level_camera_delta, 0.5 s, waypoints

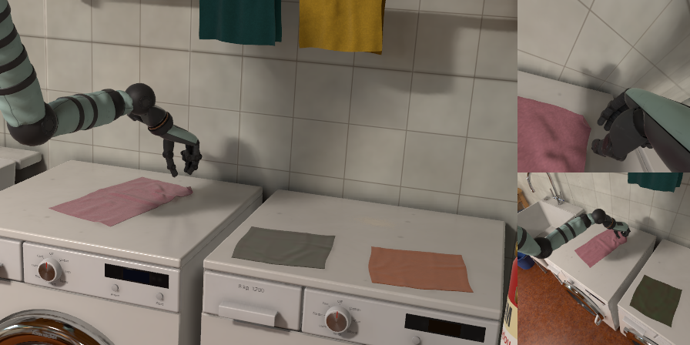R -171 549 1906, 7 100 5, 79 -9 60, 24, tips 15 27 125, 22 66 126, 5 65 126, -11 40 66, -27 38 59. Base. Camera 621, 1 28 96, 100 -5 0

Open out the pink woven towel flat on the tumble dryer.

R499505514501517497488t500507499i500493499m500493499r500500501l500500501 B500500500
